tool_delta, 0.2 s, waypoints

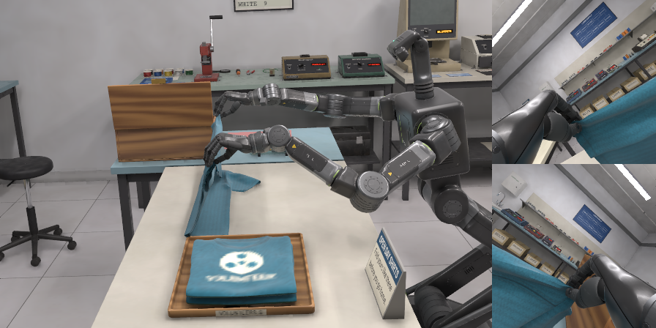R -131 540 2395, -70 72 1, -72 -70 1, 0, tips 16 37 125, 21 51 126, 5 53 126, -12 47 122, -27 49 109. L -132 546 1778, -69 72 0, 72 69 -1, 0, tips 15 -39 125, 22 -52 126, 5 -50 126, -13 -47 122, -28 -49 109. Base. Camera 783, -1 30 95, 100 4 0

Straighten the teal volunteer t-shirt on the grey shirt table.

R500468491502501499499t504536482i497479490m500488494r500500500l500500500 L500530492499500500501t505463481i496524489m500510494r500500500l500500500 B500500500
